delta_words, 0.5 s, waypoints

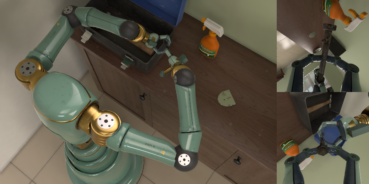R 45 1060 555, -23 52 82, -58 -75 32, 12, tips 0 -12 84, 0 11 84. L 43 1090 591, 81 58 -12, 53 -62 57, 3, tips 0 9 84, 0 -5 84. Camera 1337, -6 93 36, 100 6 0

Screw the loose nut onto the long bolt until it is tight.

R right 0 tipnear 14 cw 32 tipleft 50 close 12t500507497i500490494 L right 0 tipaway 0 close 3t500486489i500521479
